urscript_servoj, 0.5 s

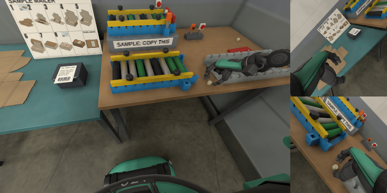R joints 74 104 -75 119 94 -39 -6, 446 -400 879, 4 1 -100, 94 33 4, 32, tips 15 23 125, 24 70 126, 6 70 125, -10 40 66, -21 39 60. L joints 142 122 -84 107 97 -101 -22, 274 559 1063, 1 0 -100, -98 19 -1, 46, tips 15 -16 124, 24 -78 126, 7 -77 125, -10 -40 66, -22 -39 59. Torso joints 198. Base. Head -10 45. Camera 156 -14 1234, 56 -12 -82, -17 -98 3
servoj([1.2942, 1.8102, -1.3069, 2.0737, 1.6418, -0.6745, -0.1013]) # right
rq_move(170) # right
set_thumb([0.015, 0.023, 0.125]) # right
set_index([0.024, 0.070, 0.126]) # right
set_middle([0.006, 0.070, 0.125]) # right
set_ring([-0.010, 0.040, 0.066]) # right
set_little([-0.021, 0.039, 0.060]) # right
servoj([2.4749, 2.1298, -1.4698, 1.8755, 1.6990, -1.7702, -0.3885]) # left
rq_move(133) # left
set_thumb([0.015, -0.016, 0.124]) # left
set_index([0.024, -0.078, 0.126]) # left
set_middle([0.007, -0.077, 0.125]) # left
set_ring([-0.010, -0.040, 0.066]) # left
set_little([-0.022, -0.039, 0.059]) # left
set_torso([0.198])
set_base([0.000, 0.000, 0.0000])
set_head([-0.1742, 0.7841])

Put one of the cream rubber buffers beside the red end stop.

servoj([1.2784, 1.8036, -1.3224, 2.0670, 1.6299, -0.6468, -0.1028]) # right
set_index([0.024, 0.071, 0.125]) # right
set_little([-0.020, 0.039, 0.059]) # right
set_thumb([0.015, -0.017, 0.124]) # left
set_little([-0.021, -0.039, 0.059]) # left
set_head([-0.1771, 0.7838])
